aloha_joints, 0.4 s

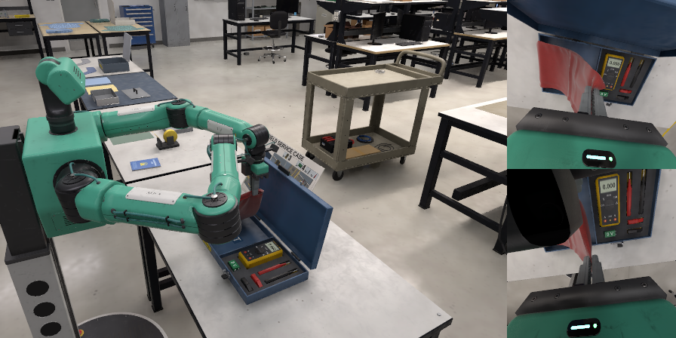R joints 98 48 -90 118 -83 92 -116, 501 -195 244, 0 0 -100, 10 -100 0, 4. L joints 97 -10 -92 58 -82 91 73, 619 -178 247, -1 -1 -100, 8 -100 1, 4. Torso joints 680. Base. Camera 113 -1226 942, 38 80 -46, 91 -42 2
[1.695, -0.177, -1.604, 1.008, -1.432, 1.584, 1.268, 0.03, 1.704, 0.838, -1.579, 2.056, -1.454, 1.610, -2.019, 0.04, 0.680, 0.000, 0.000, 0.000]

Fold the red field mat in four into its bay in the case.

[1.665, -0.227, -1.622, 0.944, -1.447, 1.560, 1.253, 0.02, 1.671, 0.880, -1.595, 2.061, -1.494, 1.588, -2.058, 0.02, 0.680, 0.000, 0.000, 0.000]
